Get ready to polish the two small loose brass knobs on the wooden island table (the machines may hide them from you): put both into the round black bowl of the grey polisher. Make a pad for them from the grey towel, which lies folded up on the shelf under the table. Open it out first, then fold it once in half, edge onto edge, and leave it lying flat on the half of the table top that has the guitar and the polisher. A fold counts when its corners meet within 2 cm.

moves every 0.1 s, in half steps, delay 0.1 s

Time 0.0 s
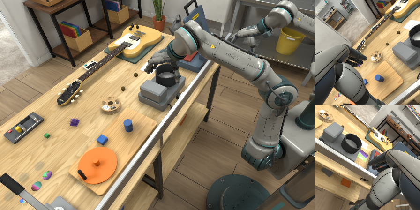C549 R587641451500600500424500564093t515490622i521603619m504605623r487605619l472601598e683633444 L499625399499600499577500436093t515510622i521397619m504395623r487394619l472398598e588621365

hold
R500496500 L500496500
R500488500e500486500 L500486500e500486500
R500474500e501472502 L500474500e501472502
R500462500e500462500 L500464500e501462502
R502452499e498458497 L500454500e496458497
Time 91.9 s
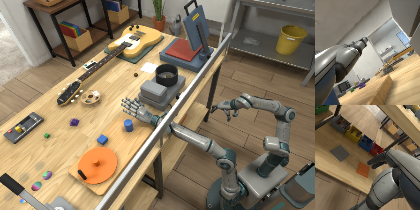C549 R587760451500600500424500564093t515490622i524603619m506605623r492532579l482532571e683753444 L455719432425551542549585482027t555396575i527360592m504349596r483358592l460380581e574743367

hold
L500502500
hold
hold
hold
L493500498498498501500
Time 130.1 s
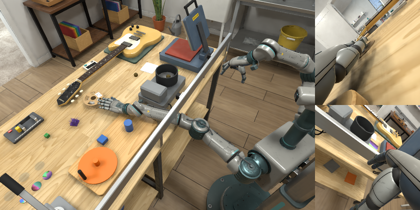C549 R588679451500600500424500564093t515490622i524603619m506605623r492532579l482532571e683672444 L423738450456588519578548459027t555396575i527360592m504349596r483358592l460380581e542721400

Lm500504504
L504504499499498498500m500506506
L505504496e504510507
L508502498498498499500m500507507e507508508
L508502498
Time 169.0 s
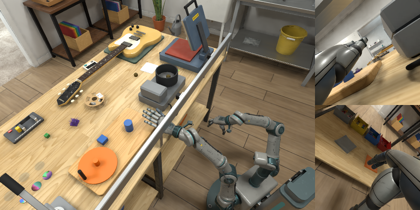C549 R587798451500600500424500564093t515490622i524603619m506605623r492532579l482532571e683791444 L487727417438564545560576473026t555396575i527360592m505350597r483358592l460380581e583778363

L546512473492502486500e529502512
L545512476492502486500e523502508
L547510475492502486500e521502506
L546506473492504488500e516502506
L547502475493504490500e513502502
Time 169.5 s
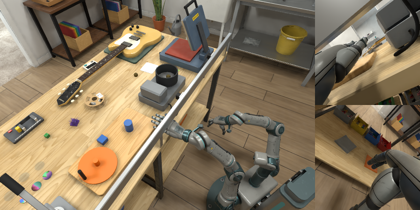C549 R587798451500600500424500564093t515490622i524603619m506605623r492532579l482532571e683791444 L501731409448575541568566467026t555396575i527360592m505350597r483358592l460380581e592779366

L547500477493502490500e511502501
L547498475495502489500e509500502
L547498475495504491500e509500502
L547500477493506492500e506500500
L554496479493510492500e503500497
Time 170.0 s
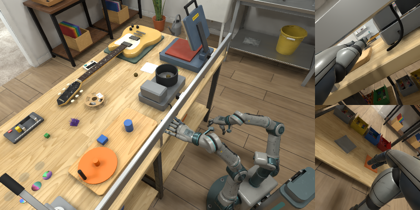C549 R587798451500600500424500564093t515490622i524603619m506605623r492532579l482532571e683791444 L516731402456582538572557460026t555396575i527360592m505350597r483358592l460380581e597780367

L559492482493514492500e500498494
L564492483493516492500e498496492
L562492485495516491500e495498491
L553492496496518495500e493498492
L542492506499520498500e496498493
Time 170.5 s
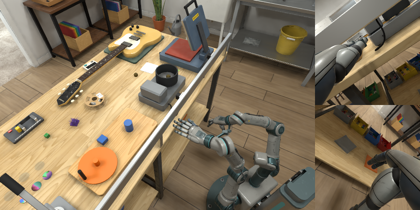C549 R588798451500600500424500564093t515490622i524603619m506605623r492532579l482532571e683791444 L531729398466586538570550449026t555396575i527360592m505350597r483358592l460380581e597779366

L536492510502522499500e496498495
L538490509502522499500e496498495
L541492511500522500500e496498495
L538492507502520501500e499500496
L522496504502512499500e499500498
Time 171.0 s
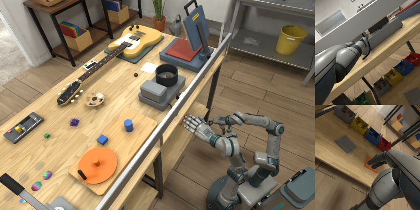C549 R587798451500600500424500564093t515490622i524603619m506605623r492532579l482532571e683791444 L542727401474586545558551436026t555396575i527360592m505350597r483358592l460380581e596779365

L507498502
L500500500500502500500
L500500500
hold
hold
hold
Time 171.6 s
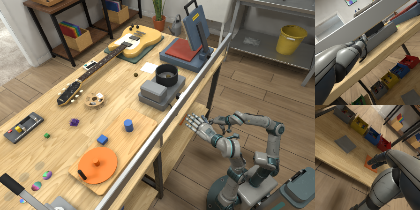C549 R587798451500600500424500564093t515490622i524603619m506605623r492532579l482532571e683791444 L544727401476585546555551434026t555396575i527360592m505350597r483358592l460380581e596779364

L500498500
R500494500 L500494500e498494501
R500486500e500486500 L500488500e501488502
R500480500e500480500 L500482500e502480501
R500476500e500474500 L500476500e502474499
R500470500e501468502 L500468500e501468502
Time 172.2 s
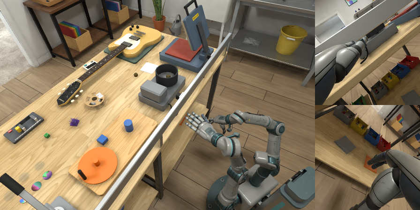C549 R587796451500600500424500564093t515490622i524603619m506605623r492532579l482532571e683789444 L544724401476585546555551434026t555396575i527360592m505350597r483358592l460380581e596776364

R500462500e501462502 L500462500e501462502
R500458500e500458500 L500456500e497458497
R500452500e497456497 L500450500e491454490
R500448500e496454495 L500448500e486454488
R500454500e497458497 L500454500e491458492
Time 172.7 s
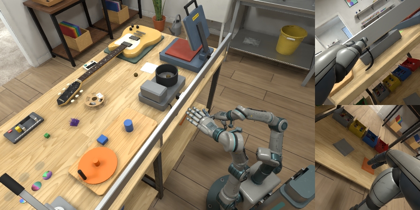C549 R588785451500600500424500564093t515490622i524603619m506605623r492532579l482532571e683778444 L544713401476585546555551434026t555396575i527360592m505350597r483358592l460380581e595766363

R500460500e500460500 L500460500e500460500
R500462500e500460500 L500462500e503460503
R500460500e500460500 L500460500e501460502
R500460500e500460500 L500460500e498460499
R500462500e500462500 L500462500e502460501
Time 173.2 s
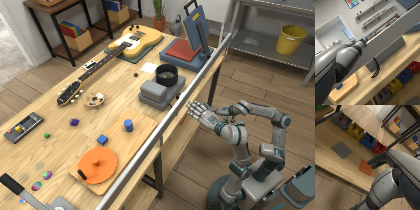C549 R588773451500600500424500564093t515490622i524603619m506605623r492532579l482532571e683767443 L544701401476585546555551434026t555396575i527360592m505350597r483358592l460380581e594754362

R500462500e500460500 L499460498e500460500
R500462500e500460500 L500460500e501460502
R500458500e498460501 L500460500e498460499
R500458500e498460501 L501460502e499460498
R500460500e500460500 L499460498e500460500
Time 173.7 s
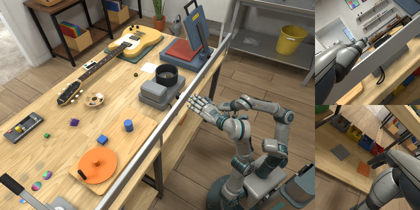C549 R588762451500600500424500564093t515490622i524603619m506605623r492532579l482532571e683756443 L544690401476585546555551434026t555396575i527360592m505350597r483358592l460380581e593743362

R500464500e500460500 L500462500e502460501
R500462500e500460500 L500462500e502460501
R500462500e500460500 L500460500e502460501
R500462500e501460502 L500462500e502460501
R500460500e501460502 L500460500e501460502
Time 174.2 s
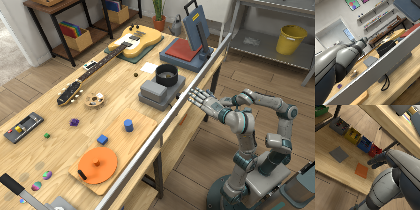C549 R588750451500600500424500564093t515490622i524603619m506605623r492532579l482532571e683743443 L544678401476585546555551434026t555396575i527360592m505350597r483358592l460380581e594730362

R500458500e498460501 L500458500e496458499
R500458500e499458498 L500458500e498458499
R500460500e500458500 L500460500e502458499
R500462500e501460502 L500462500e505460503
R500458500e500460500 L500458500e498460501
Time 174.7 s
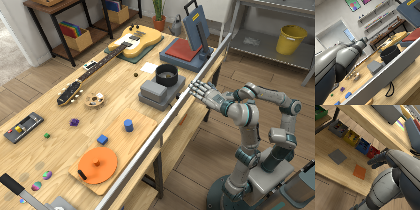C549 R588740451500600500424500564093t515490622i524603619m506605623r492532579l482532571e683734443 L544668401476585546555551434026t555396575i527360592m505350597r483358592l460380581e594721362

R500458500e500460500 L500460500e498460501
R500462500e500460500 L500462500e502462501
R500462500e500460500 L501460502e500460500
R500458500e500460500 L500458500e498458499
R500458500e500458500 L499458498e499458498
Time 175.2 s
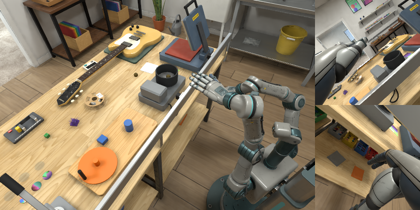C549 R588729451500600500424500564093t515490622i524603619m506605623r492532579l482532571e683723443 L544657401476585546555551434026t555396575i527360592m505350597r483358592l460380581e594710362

R500460500e500458500 L500460500e500460500
R500460500e500460500 L500460500e500460500
R500462500e500460500 L500462500e502460501
R500462500e500460500 L500462500e502460501
R500460500e500460500 L500460500e500460500
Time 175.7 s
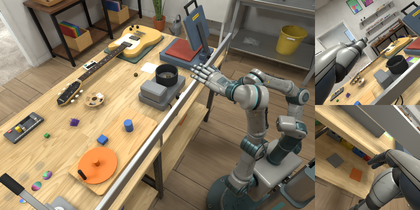C549 R588717451500600500424500564093t515490622i524603619m506605623r492532579l482532571e683709443 L544645401476585546555551434026t555396575i527360592m505350597r483358592l460380581e594697362

R500462500e501462502 L500462500e501460502
R500462500e501462502 L500462500e502460501
R500460500e500460500 L501460502e501460502
R500460500e500458500 L500460500e501458502
R500464500e501460502 L499464498e506462507
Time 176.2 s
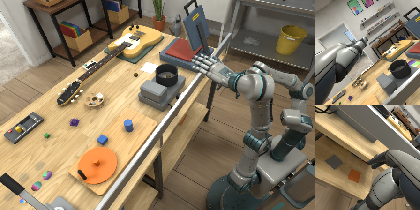C549 R588707451500600500424500564093t515490622i524603619m506605623r492532579l482532571e683701443 L544635401476585546555551434026t555396575i527360592m505350597r483358592l460380581e594688362

R500468500e504462505 L500470500e514464512
R500476500e503470503 L501476502e514470511
R500484500e501480502 L501482502e505480503
R500488500e500488500 L500488500e499488498
hold
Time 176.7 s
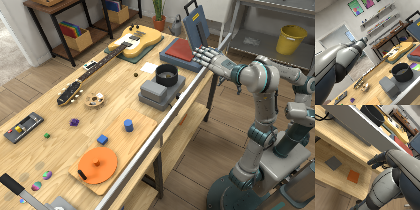C549 R587699451500600500423500564093t515490622i524603619m506605623r492532579l482532571e683692444 L544627401476585546555551434026t555396575i527360592m505350597r483358592l460380581e596679364

hold
hold
R500498500 L500498500
R500492500e500492500 L500492500e498492501
R500482500e500482500 L500482500e500482500
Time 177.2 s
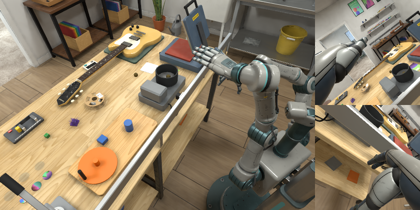C549 R588698451500600500424500564093t515490622i524603619m506605623r492532579l482532571e683691444 L544626401476585546555551434026t555396575i527360592m505350597r483358592l460380581e596678364

R500474500e500474500 L500474500e501474502
R500468500e500468500 L500468500e501466502
R500460500e500462500 L500460500e498462499
R500454500e498458499 L500454500e491456492
R500450500e496456495 L500450500e486454488
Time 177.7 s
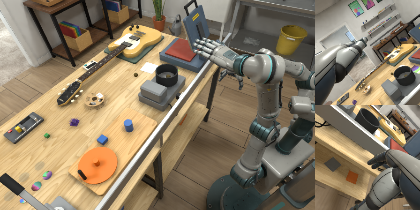C549 R588688451500600500424500564093t515490622i524603619m506605623r492532579l482532571e683681444 L544616401476585546555551434026t555396575i527360592m505350597r483358592l460380581e595669363

R499452498e497458497 L500452500e488456489
R500456500e498458499 L500456500e497458497
R500462500e500460500 L500460500e501460502
R500460500e500460500 L500460500e500460500
R500462500e500460500 L500462500e502460501
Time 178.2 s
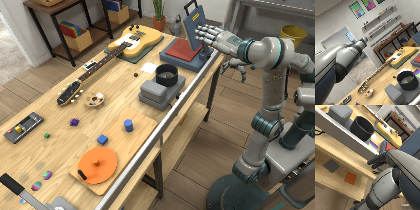C549 R588677451500600500424500564093t515490622i524603619m506605623r492532579l482532571e683672443 L544605401476585546555551434026t555396575i527360592m505350597r483358592l460380581e594660362

R500464500e501462502 L500462500e505462503
R500460500e500460500 L500460500e500460500
R500460500e500460500 L500460500e500460500
R500462500e500460500 L499462498e502460501
R500458500e500458500 L500458500e498458499
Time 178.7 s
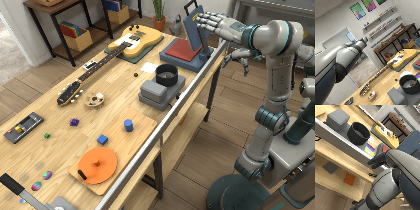C549 R587665451500600500424500564093t515490622i524603619m506605623r492532579l482532571e683659443 L544593401476585546555551434026t555396575i527360592m505350597r483358592l460380581e594646362

R500458500e500458500 L500458500e498458501
R500458500e500458500 L500458500e498458499
R500460500e500460500 L501460502e500460500
R500462500e500462500 L500462500e502462501
R500460500e500460500 L500460500e499460498
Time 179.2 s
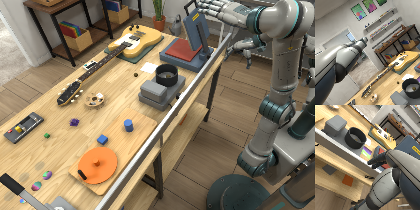C549 R588654451500600500424500564093t515490622i524603619m506605623r492532579l482532571e683648443 L544582401476585546555551434026t555396575i527360592m505350597r483358592l460380581e594635362

R500460500e500460500 L500460500e500460500
R500460500e500460500 L500460500e500460500
R500460500e500460500 L500460500e500460500
R500460500e500460500 L500460500e501460502
R500462500e501460502 L500462500e503460503
